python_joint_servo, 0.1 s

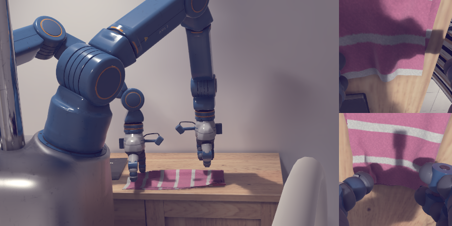R joints 26 43 -3 102 -33 28 -9, 439 -373 78, 2 0 -100, 99 15 2, 44, tips 0 -34 116, 15 33 117, -15 32 117. L joints -20 79 20 83 132 -48 -101, 397 -159 45, -12 -1 -99, -98 -16 12, 102, tips 0 62 116, 15 -60 118, -15 -65 117. Torso joints 252. Camera -969 -538 496, 96 19 -19, 18 -98 -5
right.servo_j([0.459, 0.758, -0.047, 1.780, -0.580, 0.489, -0.149])
right.gripper.move(0.044)
right.move_thumb(0.000, -0.034, 0.116)
right.move_index(0.015, 0.033, 0.117)
right.move_middle(-0.015, 0.032, 0.117)
left.servo_j([-0.356, 1.374, 0.352, 1.444, 2.299, -0.834, -1.755])
left.gripper.move(0.102)
left.move_thumb(0.000, 0.062, 0.116)
left.move_index(0.015, -0.060, 0.118)
left.move_middle(-0.015, -0.065, 0.117)
torso.move(0.252)

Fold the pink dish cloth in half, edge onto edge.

right.servo_j([0.458, 0.760, -0.047, 1.779, -0.580, 0.489, -0.148])
right.move_thumb(0.000, -0.035, 0.116)
left.servo_j([-0.414, 1.299, 0.318, 1.520, 2.250, -0.794, -1.658])
left.gripper.move(0.104)
left.move_index(0.015, -0.061, 0.118)
left.move_middle(-0.016, -0.062, 0.118)
